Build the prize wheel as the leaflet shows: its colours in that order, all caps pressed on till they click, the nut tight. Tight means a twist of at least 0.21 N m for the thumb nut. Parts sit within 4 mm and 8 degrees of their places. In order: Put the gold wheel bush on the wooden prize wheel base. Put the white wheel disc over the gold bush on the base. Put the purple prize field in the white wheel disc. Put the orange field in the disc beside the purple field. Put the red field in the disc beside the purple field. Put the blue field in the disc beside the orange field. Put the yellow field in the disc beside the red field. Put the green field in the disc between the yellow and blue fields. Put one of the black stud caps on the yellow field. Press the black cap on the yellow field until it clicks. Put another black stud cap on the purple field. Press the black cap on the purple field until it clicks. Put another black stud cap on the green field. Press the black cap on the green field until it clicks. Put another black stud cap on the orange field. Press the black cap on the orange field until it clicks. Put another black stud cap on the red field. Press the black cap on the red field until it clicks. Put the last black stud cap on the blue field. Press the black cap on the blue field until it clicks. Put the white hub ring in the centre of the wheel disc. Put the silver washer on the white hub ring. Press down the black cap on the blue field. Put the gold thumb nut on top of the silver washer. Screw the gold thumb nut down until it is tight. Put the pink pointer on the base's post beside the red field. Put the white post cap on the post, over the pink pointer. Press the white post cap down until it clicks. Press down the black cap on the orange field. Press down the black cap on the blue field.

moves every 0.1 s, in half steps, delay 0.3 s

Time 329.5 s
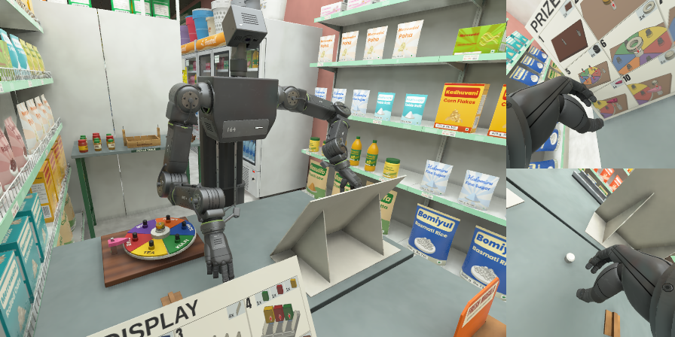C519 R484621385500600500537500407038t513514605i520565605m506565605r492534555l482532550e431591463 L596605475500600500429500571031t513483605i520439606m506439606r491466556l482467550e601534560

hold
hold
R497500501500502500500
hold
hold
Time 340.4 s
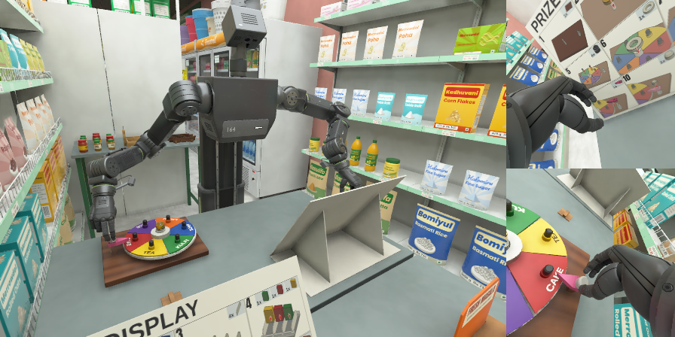C519 R397612417500600500534500406022t512521605i520555606m506556606r492535549l482534544e396566511 L596605476500600500429500571031t513483605i520439606m506439606r491466556l482467550e601534560

R506500482t500499499r500500502
R505504487r500500502l500499503
R503512495r500500502
R501518498
R500520500l500500502
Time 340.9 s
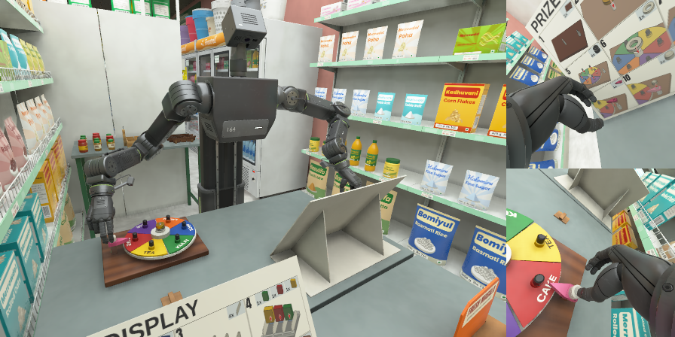C519 R398611412500600500534500406034t512516605i520562605m506563606r492533553l483533547e394567507 L596605475500600500429500571031t513483605i520439606m506439606r491466556l482467550e601534560

R500522500r500501501
R500522500t501501501
R500524500
R499524497
R497524494
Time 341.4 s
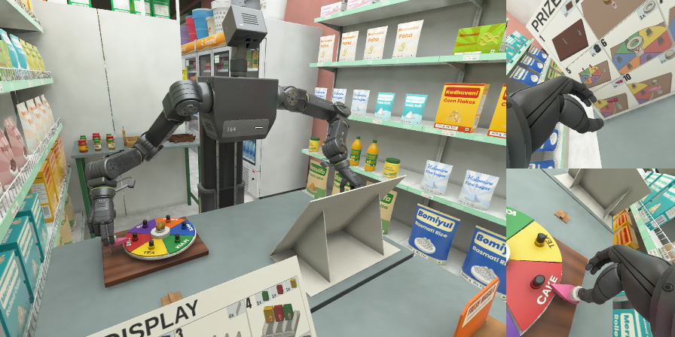C519 R398612412499600500534500406034t511515603i520562605m506563606r492533555l482533550e394568506 L596605476500600499429500571031t513483605i520439606m506439606r491466556l482467550e601534560

R494524494t504501501
R492524498
R495524501t503502501
R496524502
R499524502t502502502
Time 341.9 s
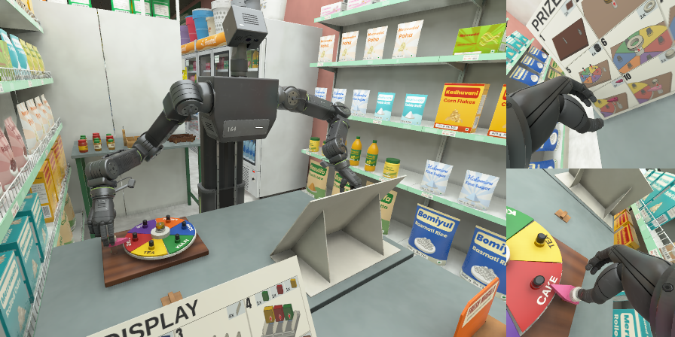C519 R398612412499600501534501406035t512515604i520562605m506563606r492534555l482533550e394568505 L596605476500600499429500571031t513483605i520439606m506439606r491466556l482467550e601534560

R500522500
R501514498t503501502
R498502499
R498488499
R498472499
